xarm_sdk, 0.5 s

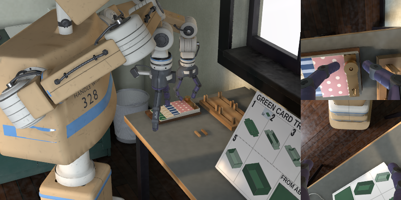R 283 22 313, 0 0 -100, 0 100 0, 126, tips 0 -74 146, 0 74 147. L 237 646 48, 0 -1 -100, 82 58 0, 38, tips 0 28 146, 0 -27 146. Base. Camera 588 -1194 1015, -24 85 -46, 97 26 -2
right.set_servo_cartesian([283.0, 22.0, 313.2, -179.9, -0.1, -180.0])
right.set_gripper_position(850)
right.move_thumb(0.0, -74.4, 146.1)
right.move_index(0.0, 73.6, 146.7)
left.set_servo_cartesian([237.0, 646.0, 48.2, -179.8, 0.3, 125.4])
left.set_gripper_position(259)
left.move_thumb(0.0, 28.3, 146.0)
left.move_index(0.0, -26.8, 146.4)
base.move(0.0, 0.0, 0.0)

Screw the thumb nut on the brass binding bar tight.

right.set_servo_cartesian([283.1, 22.1, 313.2, -179.9, -0.1, -180.0])
left.set_servo_cartesian([236.8, 646.9, 50.9, -179.8, 0.3, 125.4])
left.set_gripper_position(265)
left.move_thumb(0.0, 28.8, 146.0)
left.move_index(0.0, -27.5, 146.5)
base.move(0.1, 0.1, 0.0)
